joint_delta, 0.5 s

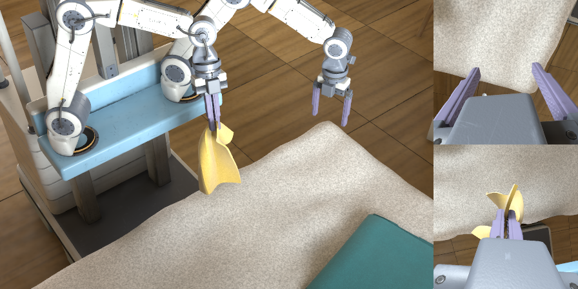R joints -50 10 98 -19 67 72, 594 81 322, 29 -11 -95, -27 -96 3, 4. L joints 34 27 94 1 59 -104, 655 434 206, 1 -1 -100, -94 -34 -1, 80. Torso joints 452. Camera 1542 -550 1322, -61 41 -68, 58 81 -4

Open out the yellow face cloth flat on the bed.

R449561416502535590496 L518509483493510487500
